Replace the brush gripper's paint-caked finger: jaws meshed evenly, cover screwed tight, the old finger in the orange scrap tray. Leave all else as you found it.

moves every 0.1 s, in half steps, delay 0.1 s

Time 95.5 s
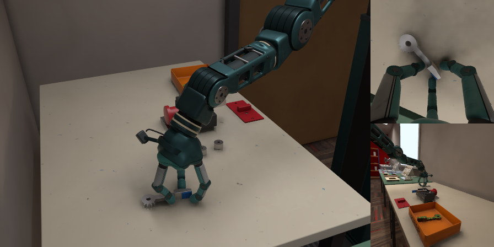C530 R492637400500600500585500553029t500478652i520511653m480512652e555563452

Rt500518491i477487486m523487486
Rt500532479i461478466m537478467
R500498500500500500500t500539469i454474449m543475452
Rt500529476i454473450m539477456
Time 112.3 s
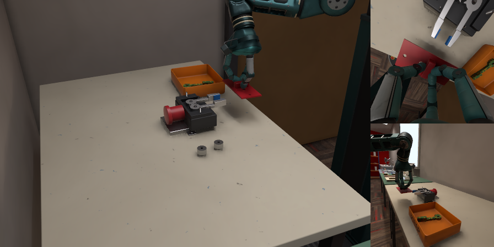C530 R534613499493600503469495595007t500477651i505503646m495503646e594556502

R401496471494498489500i473477470m525478472
R401500469497498493500t500545464i474477470m525478472
R406502467i474477470m525478473
R414502471i475476471m524477473
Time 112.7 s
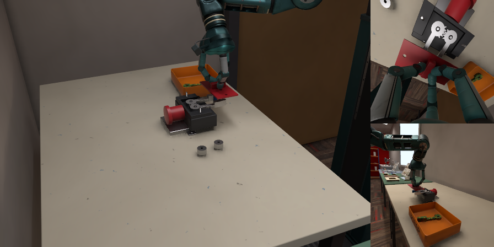C530 R514612493501600501467500594007t500477651i505503646m495503646e570548502

R433504476499500503500t500545466i466480460m533481462
R451506484
R473508491
R489506498
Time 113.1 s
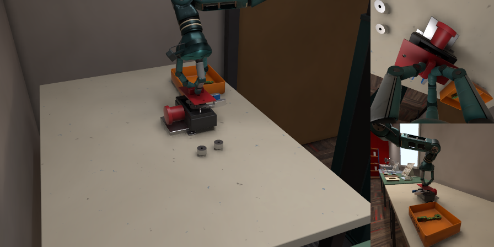C530 R500614488500600500467500594007t500477651i505503646m495503646e558541501

R498504501
hold
hold
R502504499503500501500
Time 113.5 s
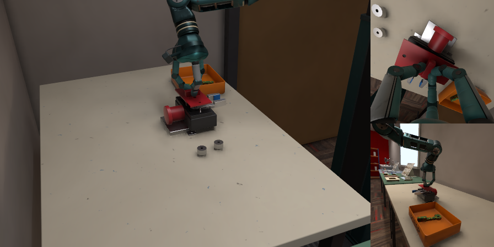C530 R500614488500600500467500594007t500477651i505503646m495503646e558540501

R502510499505500502500
R501514497505498502500
R501518497
R502520499501500502500
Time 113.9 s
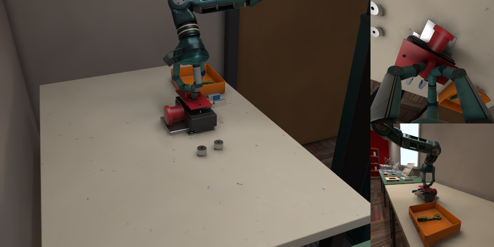C530 R500617488499600503466497594007t500477651i505503646m495503646e558541501

R500518500
R500512500t500544469
R500506500
R500504500
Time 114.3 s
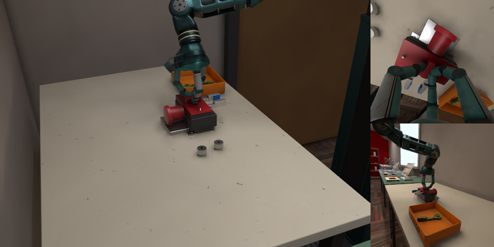C530 R500620488498600503467496594007t500477651i505503646m495503646e558540501

hold
hold
Rt500535479i472484473m527484474
Rt500513495i489494493m511494493
Rt500499500i500500501m500500501
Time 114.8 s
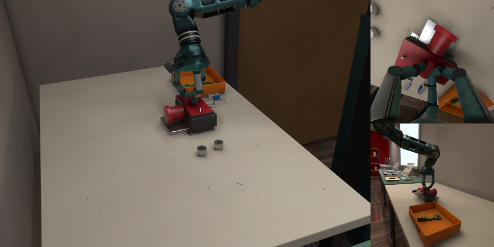C530 R500620488498600503467496594008t500476651i505503647m494503646e557540501

Rt500499500i501501500m499501500
Rt500498500i501501500m499501500
R500500500t500499499i501501499m499501499
R500494500t500495500i507504501m493504501
R499488498502498499500t500493500i516509503m486508503
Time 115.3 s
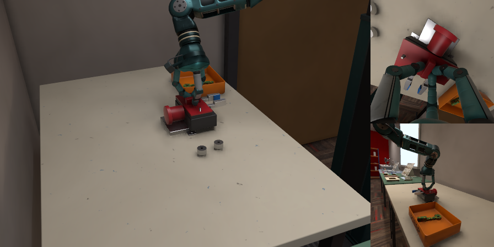C530 R500620488498600503467496594014t500473651i508505647m492505647e558540501

R495478487504490500500i517510505m485509505
R486468473508480503500t500498501i512507504
R477464457510460505500t500502501m494504503
R474466443513440506500t500504501
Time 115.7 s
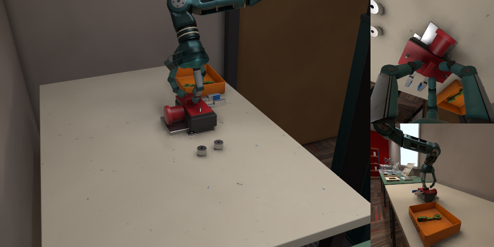C530 R498615484496600507457492590042t500467652i524514652m477513651e556539497

R477474438512420508500t500503500m498501501
R484484440509406507500
R496492450504396505500
R506496459501390502500
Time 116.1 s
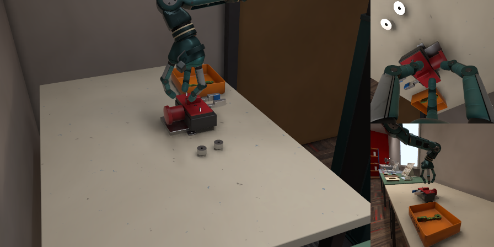C530 R494611472485599509414483548042t500470652i525514652m475514652e549532487

R510498464500388500500
R510498464500390500500
R509500462500388500500
R511500462500388500500
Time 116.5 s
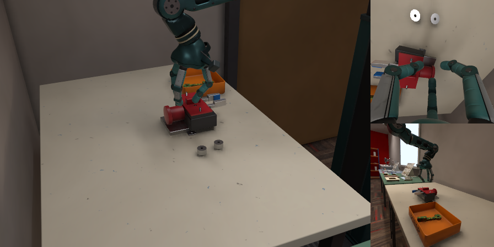C530 R495610464483598494406482470042t500470652i525514652m475514652e549530479

R514500463502388499500
R516500464502388499500
R525500465502388499500
R537500467504388499500
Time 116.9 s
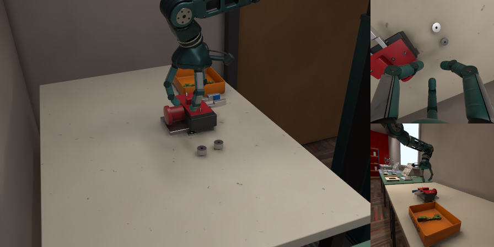C530 R499610456493598484459483411042t500470652i525514652m475514652e555534475

R553502469506388500500
R562506472509390501500
R562518478510390503500
R552530485508388505500
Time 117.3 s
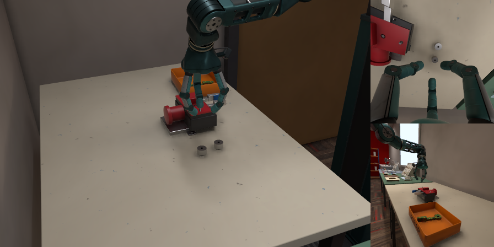C530 R510611450505599489538488408042t500470652i525514652m475514652e572545475

R533546492507388508500
R518556495506392511500
R508556499504404509500
R502550499501420508500
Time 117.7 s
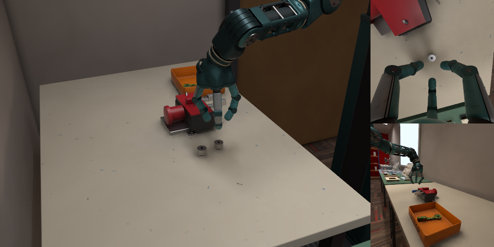C530 R516622448504600500596496471042t500470652i525514652m475514652e584551481

R500536500500442506500
R500524500500464504500
R500512500499484503500
hold
